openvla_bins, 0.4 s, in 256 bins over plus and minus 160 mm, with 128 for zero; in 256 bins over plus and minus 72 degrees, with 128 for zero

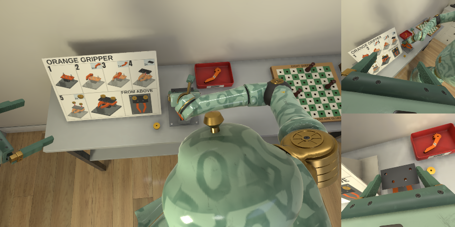R 51 -87 1000, -5 -32 95, 100 -7 3, 95. L -326 20 563, 56 -34 76, 67 73 -16, 110. Base. Camera 993, -1 -38 -93

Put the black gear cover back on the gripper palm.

128 130 132 128 128 128 194 128 128 128 128 128 128 255 128 128 128
